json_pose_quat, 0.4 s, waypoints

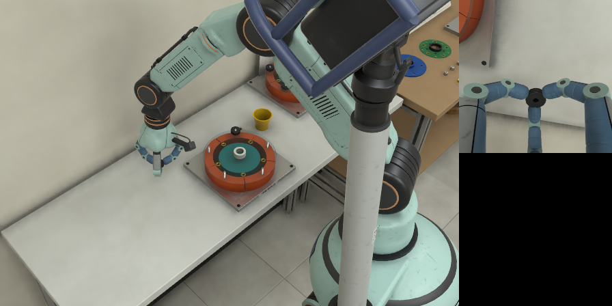R 490 121 919, 3 6 -100, 36 93 6, 22, tips 0 -19 131, 17 9 131, -17 8 132. Base. Camera -211 755 1932, 42 -55 -72, -79 -61 1
{"arm": {"position": [0.490, 0.121, 0.919], "rotation": [0.011, 0.184, 0.982, 0.031], "gripper": 0.022, "thumb": [0.000, -0.019, 0.131], "index": [0.017, 0.009, 0.131], "middle": [-0.017, 0.008, 0.132]}, "base": [0.000, 0.000, 0.000]}

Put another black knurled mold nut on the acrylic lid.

{"arm": {"position": [0.450, 0.093, 0.921], "rotation": [0.002, -0.038, 0.999, 0.030], "gripper": 0.007, "thumb": [0.000, -0.017, 0.130], "index": [0.012, 0.007, 0.129], "middle": [-0.012, 0.006, 0.129]}}
